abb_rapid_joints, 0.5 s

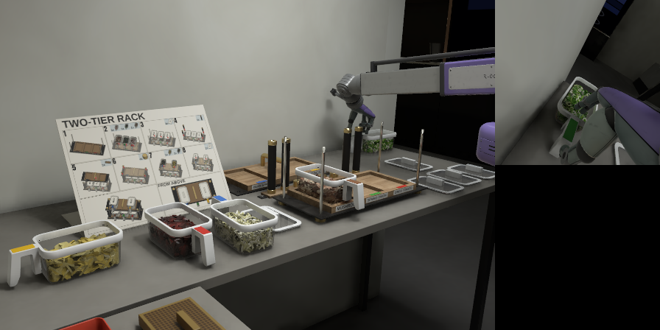R joints -19 82 307 -39 -76 101, 870 169 890, 16 5 -99, 32 -95 1, 68, tips 15 6 122, 24 89 123, 7 89 123, -9 32 78, -18 32 70. Torso joints 692. Base. Camera -870 999 1274, 94 -21 -27, -21 -98 0
MoveAbsJ [-19.4,82.1,307.1,-38.9,-76.2,101.4], vmax, fine, tool0;
g_MoveTo 68.5;
Set_thumb [15.0,5.6,122.0];
Set_index [23.9,89.3,122.8];
Set_middle [6.6,88.9,122.8];
Set_ring [-8.7,31.8,78.3];
Set_little [-18.1,32.4,70.4];
Set_torso [692.5];
Set_base [0.0,0.0,0.0];

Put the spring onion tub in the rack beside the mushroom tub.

MoveAbsJ [-19.4,80.4,310.2,-39.2,-74.9,102.6], vmax, fine, tool0;
g_MoveTo 56.1;
Set_thumb [15.0,10.6,122.0];
Set_index [23.8,81.9,123.0];
Set_middle [6.5,80.1,122.8];
Set_ring [-8.8,31.6,77.6];
Set_little [-18.3,33.0,70.3];
Set_base [0.2,0.0,0.0];
